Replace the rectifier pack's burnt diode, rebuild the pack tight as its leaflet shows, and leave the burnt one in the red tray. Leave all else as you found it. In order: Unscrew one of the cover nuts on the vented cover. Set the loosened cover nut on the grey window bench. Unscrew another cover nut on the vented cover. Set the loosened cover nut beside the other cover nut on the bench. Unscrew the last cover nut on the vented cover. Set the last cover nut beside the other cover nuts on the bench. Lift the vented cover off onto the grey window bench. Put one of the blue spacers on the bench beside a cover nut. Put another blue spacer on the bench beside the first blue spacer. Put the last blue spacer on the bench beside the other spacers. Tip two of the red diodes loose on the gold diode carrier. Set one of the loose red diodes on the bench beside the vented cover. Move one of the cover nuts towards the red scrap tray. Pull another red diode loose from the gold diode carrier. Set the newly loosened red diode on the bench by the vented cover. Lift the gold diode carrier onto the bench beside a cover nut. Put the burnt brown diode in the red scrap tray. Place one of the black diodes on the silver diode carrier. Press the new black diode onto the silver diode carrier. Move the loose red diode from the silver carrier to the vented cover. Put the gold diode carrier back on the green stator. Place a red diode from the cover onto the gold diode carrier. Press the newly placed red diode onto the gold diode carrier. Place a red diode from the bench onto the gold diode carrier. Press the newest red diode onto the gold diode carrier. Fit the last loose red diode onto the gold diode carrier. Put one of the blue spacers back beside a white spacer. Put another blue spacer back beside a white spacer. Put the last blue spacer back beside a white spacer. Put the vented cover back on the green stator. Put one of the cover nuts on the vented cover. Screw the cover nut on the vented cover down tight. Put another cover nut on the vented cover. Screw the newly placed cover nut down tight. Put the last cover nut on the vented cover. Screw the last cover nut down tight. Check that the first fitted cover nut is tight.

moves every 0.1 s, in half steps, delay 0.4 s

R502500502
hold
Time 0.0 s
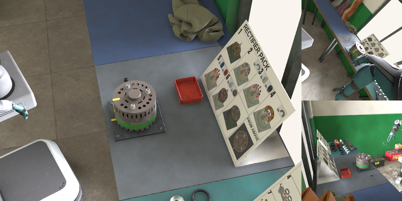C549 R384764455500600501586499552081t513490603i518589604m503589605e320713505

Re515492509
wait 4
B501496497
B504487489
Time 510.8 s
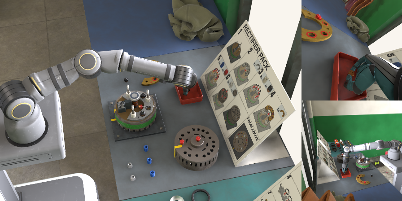C549 R527816529499600501543499590004t515526591i515549592m505537555e440757508

hold
R500502500
R500506500
R500508500
R500506498
hold
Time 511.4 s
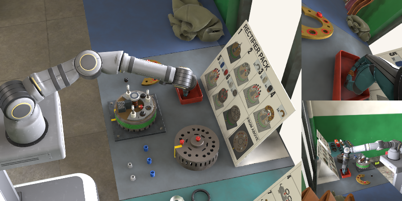C549 R527817529499600501543499590004t515526591i515549592m505537556e440758508

R500504498
Ri501496498
Rt501504499i501495498m500500499
hold
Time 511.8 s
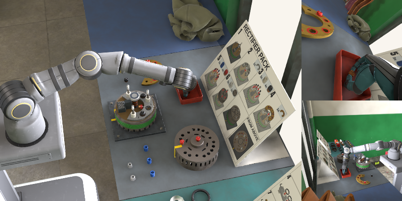C549 R527818529500600501543499590004t515526591i515549592m505537556e441759508

Rt501505498i501495497m500500498
Rm500500498
Rt501504499i501496498
Rt500501500i500499500m500500501
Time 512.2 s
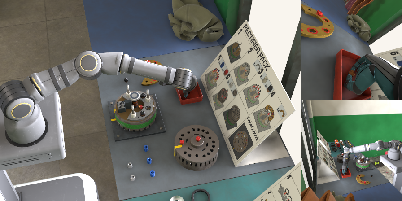C549 R527818529499600501543499590004t515526590i515549592m505537556e441759508

Rt500499500i500500501
Rt500498500i500501500
Rt500498500i500502500
Rt500497500i500503500
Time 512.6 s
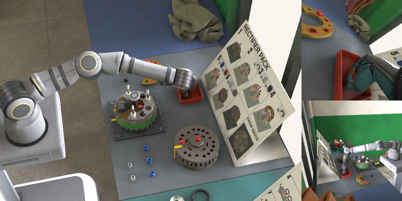C549 R527818529499600501543499590004t515527590i516549591m505537554e441759508

R500500500t499496500i499504500
Rt500498500i499504500
Rt500500501i499504500
Rt500501500
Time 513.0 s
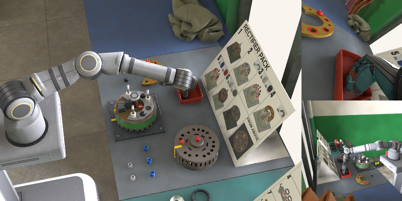C549 R527819529499600501543499590007t515524590i515551591m505537555e441759508

hold
Ri500500501
Ri500499501
hold
hold
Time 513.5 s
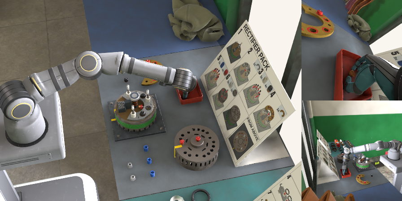C549 R527819529499600501543499590011t515523590i514555592m505537556e441759508

R500496498i500499500
R500490498
R500476498
R500466500i500502500m500499503
R500454498m500500505
R500446498m500500505
R498440498m500500504
R492444497
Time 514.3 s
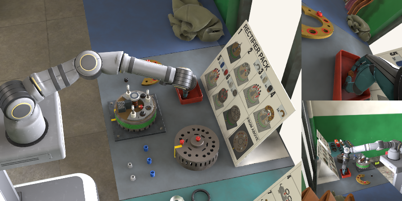C549 R527817529499600501543499590010t515523590i515554592m505537556e440758508

R488452497
R485462495
R489476495
hold
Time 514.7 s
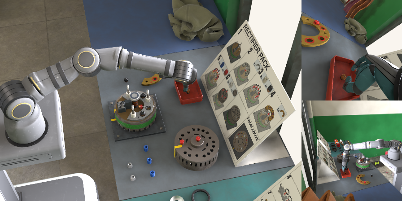C549 R527806529500600501543499590011t515523590i515556592m505537561e439753508

hold
hold
hold
Rt500498504i500503505m500500504
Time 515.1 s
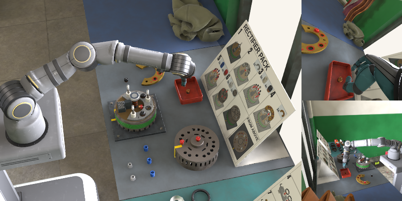C549 R525800529500600501543499590011t515523590i515556592m505536562e437749509

Rt500489511i500514512m499504519
Rt501477514i502525513m499523537
Rt499473509i504527507m500544538
Rt499478503i505516502m501548524
Rt498488499i504508499m501534507
Rt499494499m501516500
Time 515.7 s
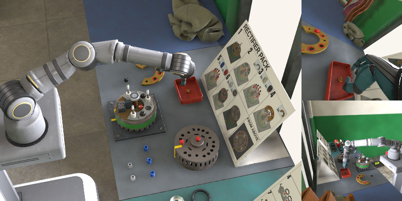C549 R524800528499600501543499590016t515520595i514561598m505536568e437749509

Ri501502499
hold
R498498500t499503501i500498501m500498500
R485496510t500503501m500499500
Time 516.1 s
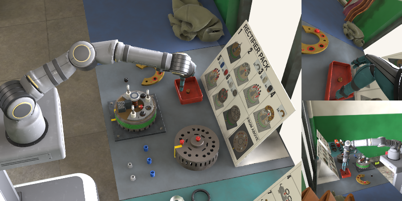C549 R524800528499600501543499590081t514492604i519587605m505584606e437749509

R468492519500502500500t500506501i500498500m500497500
R443486530500506500500t500503501i500497500m500497500
R423486536500510500500t500507500i500495499m500491499
R409488537500510502500t500511500i501491500m500489500
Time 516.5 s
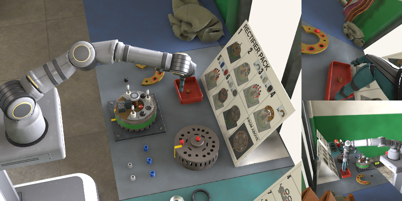C549 R524800529499600501543499590081t513491604i520585606m505588606e437749510

R405490538500512502500i501489500m500488500
R405494534498512502500t500509499i500488500m500488500
R403498530498514502500t499510500i500489500m500488500
R400506526500514502500t500502500i500501500m500499500e400462526
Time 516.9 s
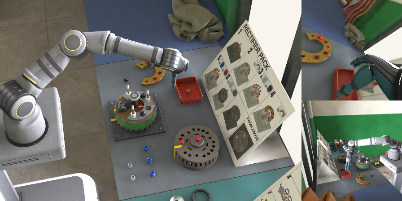C549 R515798533500600501546499589075t513496605i519581606m505584605e428742518

R400510522500514500500t500507500i500499500m500498500
R401516518500516500500t500503500i500495500m500496500
R405520516498516502500t500509500i500492500m500492500
R413526513498514502500t500503500i500495500m500495500
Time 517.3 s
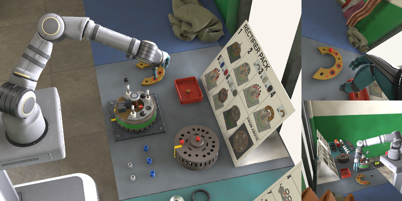C549 R498797540499600501553499585047t513508604i520568606m505569605e411732526

R423532512t500506499i500498499m500498499
R444536508500504500500t500501500i500497500m500498500
R466538505t500504500i500495500m500495500
R484534502t500503500i500496500
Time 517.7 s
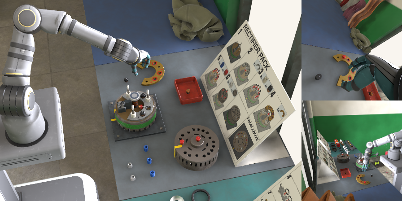C549 R479800544500600502561499579037t513514605i520564606m505564605e392726528

R494526499i500499500m500499500
R498516498t500507499i500497499m500497499
Rt500501500i500499500m500499500
Rt500504499i500497499m500497499
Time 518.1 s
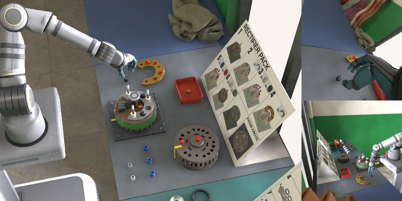C549 R468807546500600502564499577029t513518604i520560606m505560605e383724528

Rt500498500i500501500m500500501
hold
R502500498
R502504496
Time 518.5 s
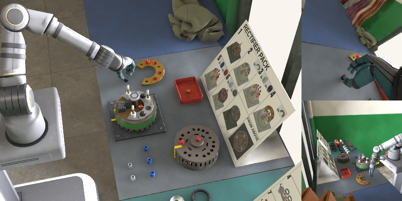C549 R467810546500600501564499577020t513524604i520556605m505557605e383725529

R502510496
R502516496
R502516498
R502514498
R502512498
R502508498
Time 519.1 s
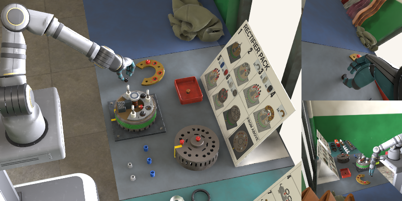C549 R467812546500600501564499577022t513522604i520557605m505557606e384726529

hold
hold
hold
Rt500504500i500496500m500494499
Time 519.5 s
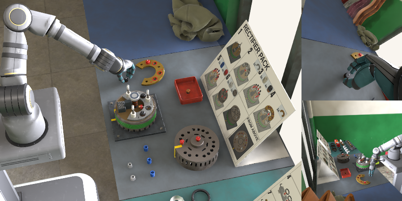C549 R467814545500600501564499577022t513522604i520557605m505557606e385727530

Ri500491500
Ri500496501m500494500
Rt500503500i500496500m500496500
Ri500497500m500497500
Rt500503501
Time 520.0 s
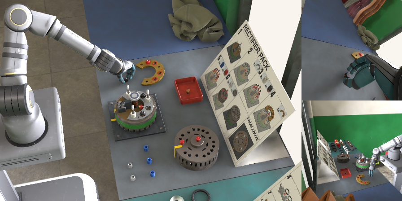C549 R467815545500600501564499577016t513524604i520554605m505553605e385727530

Rt500499500i500499500m500499500
Rt500504499i499498499m500498499
Rt501508497i499496498m500496498
Rt501509497
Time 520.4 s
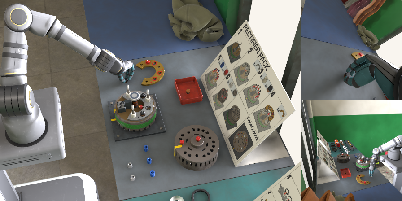C549 R467815545500600501564499577011t513526604i520550606m505549605e385727530

Rt501509498i499496499m500495499
hold
Rt500508498i499495499
Rm499496498
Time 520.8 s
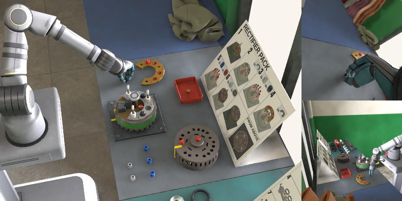C549 R467815545500600501564499577009t513528604i520549605m506548605e385727530

hold
hold
R500496500
R500492500
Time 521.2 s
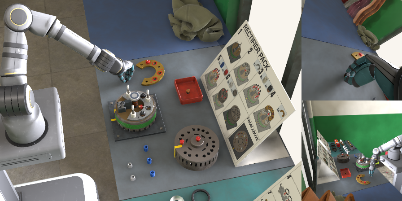C549 R467815545500600501564499577008t513528604i520549605m506548606e385727530

R500484498
R502476498
R502470498
R502470498
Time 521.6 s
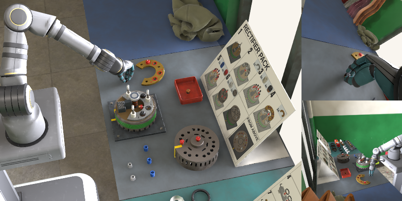C549 R467814545500600501564499577008t513528604i520549605m505548605e385727530

R502478498
hold
hold
hold
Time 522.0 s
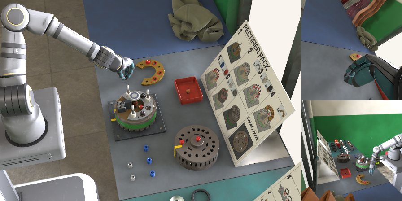C549 R467810545500600501564499577008t513528604i520549605m505548605e384726529

R504482496
R507460489
R512434481e488484483
R519420468
R525420453
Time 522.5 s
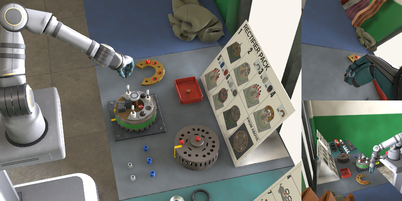C549 R467808545500600501564499577008t513528604i520549605m505548605e383724528

R532426440
R539436430
R542444423e538486482
R546454419
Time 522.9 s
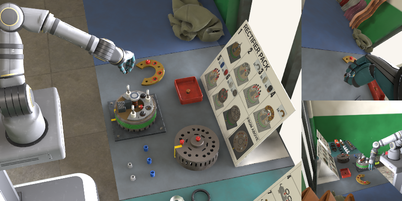C549 R469798542500600502564499577008t513528604i520549605m505548605e381722525

R546462417
R544474417
R538486418
R532496422e550500479
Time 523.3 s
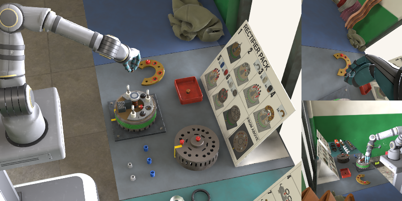C549 R475785531500600502564499577008t513528604i520549605m505548605e386718520

R531500425
R529504427
R527508429
R520522444
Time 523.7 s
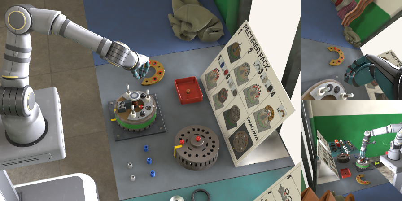C549 R483780515500600502564499577008t513528604i520549605m505548605e395716515

R512538463
R504548483
R501550494t500505498i499497499m500498499
R500544498
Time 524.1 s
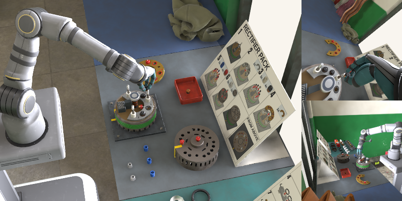C549 R488781502499600502564499577008t513528604i520549605m505548605e404716511

R500536500
R500526500
R500518500
R500510498
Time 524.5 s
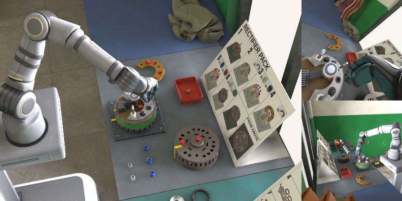C549 R490789497500600502564499577008t513528604i520549605m505548605e409718510

hold
hold
hold
R500502498
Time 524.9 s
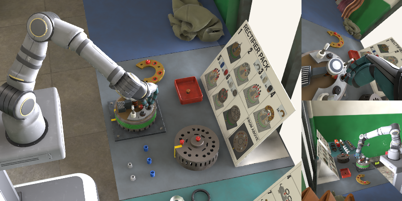C549 R490794497500600502564499577008t512527604i520549605m505548605e411720511

R500504498
R500506498
R500506500
R500506500
R500506500
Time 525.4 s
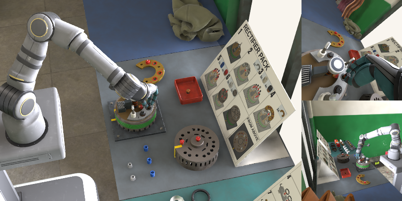C549 R489795497500600501564499577008t512527604i520549605m505548605e411720511

R500506498
hold
R500504498
R500504498
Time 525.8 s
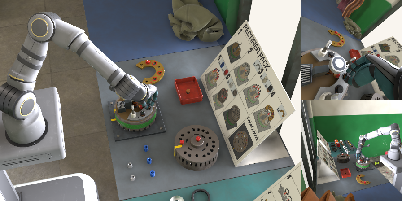C549 R489796497500600501564499577008t512527604i520549605m505548605e412720511

R500506498
Rt501506499m500497499
R502506500t501507498i500496498
Rt501508498i499495498m500496498
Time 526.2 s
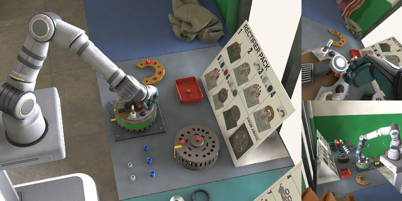C549 R489797497500600502564499577008t512528604i520549605m505548605e412720511

hold
Ri499496499
Rm500497499
hold
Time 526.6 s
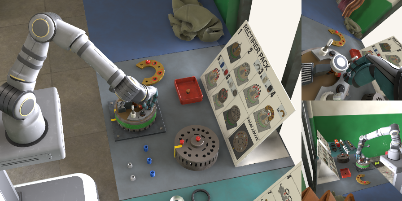C549 R489798497500600502564499577008t513528604i520549605m505548605e412720511

hold
R500506500
hold
R500508500
R500508500
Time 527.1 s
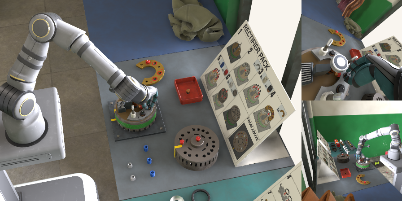C549 R489798497500600501564499577008t513528604i520549605m505548605e412721511

R500510500
hold
hold
hold
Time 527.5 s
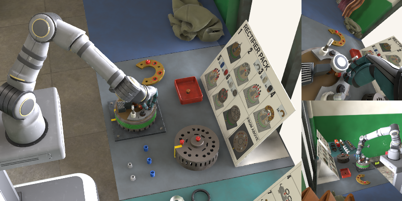C549 R489798497500600501564499577008t513528604i520549605m505548605e412721511

R500504500
R500500500t501506498i499497499m500498499
R500498500t500502500i500499500m500499500
Rt500499500i500501500m500501500
Rt500499500i500501500m500501500
Rt500498500i500502500m500502500
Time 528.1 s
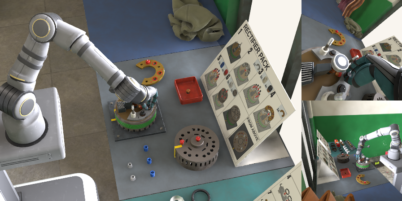C549 R489798497500600501564499577008t513528604i520549605m505548605e413721511

Rt500498500i500503500m500502500
Rt500496500i500504500m500504500
Rt500497500
Rt500499500i500503500m500504500
Ri500502500m500503500
Rt501500500
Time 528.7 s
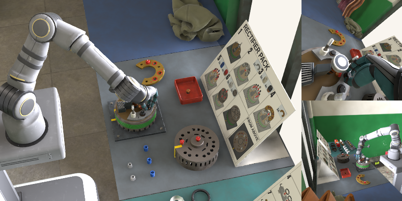C549 R489798497500600501564499577013t512525604i520552605m505551605e412721511

Ri500501500
Rm500501500
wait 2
R502496498
R502490498
R502484498
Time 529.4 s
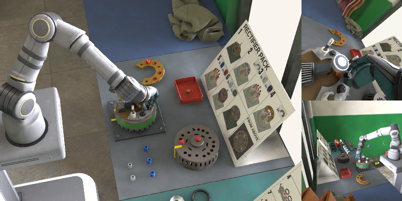C549 R489798497500600501564499577020t513523604i520556605m505556605e412721511

R500480500
hold
R500492500
hold
hold
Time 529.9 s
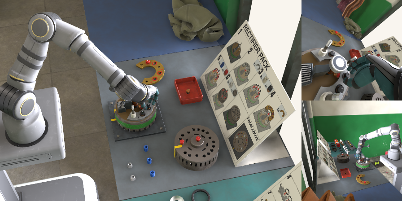C549 R489796497500600501564499577020t513523604i520556605m505556605e412720511

hold
R500490498
R500480498
R502468498
R504462498
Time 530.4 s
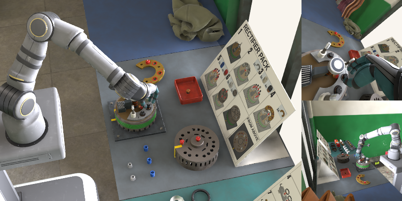C549 R489795497500600501564499577020t513523604i520556605m505556605e411720511

R504462498
R504468496
R502480498
hold
